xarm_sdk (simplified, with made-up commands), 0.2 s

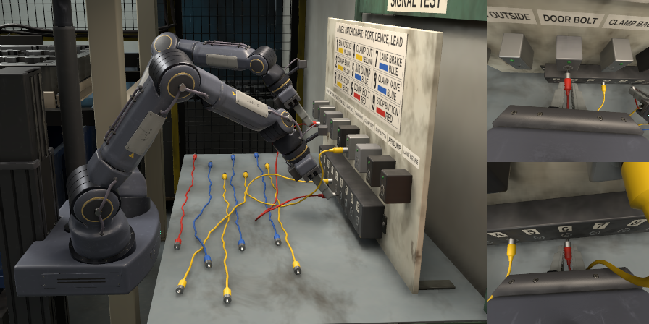R 626 -76 63, 61 0 -80, 1 -100 0, 13. L 612 183 196, 61 -4 -79, -6 -100 1, 14. Base. Camera 361 -1406 532, 4 96 -28, 100 -4 0
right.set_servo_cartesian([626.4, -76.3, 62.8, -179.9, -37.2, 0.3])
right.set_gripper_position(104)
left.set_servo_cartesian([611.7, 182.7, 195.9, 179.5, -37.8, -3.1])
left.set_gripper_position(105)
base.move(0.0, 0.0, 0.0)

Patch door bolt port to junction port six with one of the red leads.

right.set_servo_cartesian([638.7, -76.3, 64.0, -179.9, -37.0, 0.3])
right.set_gripper_position(3)
left.set_servo_cartesian([622.1, 181.9, 196.1, 179.5, -37.8, -3.3])
left.set_gripper_position(0)
base.move(-0.1, 0.0, 0.0)
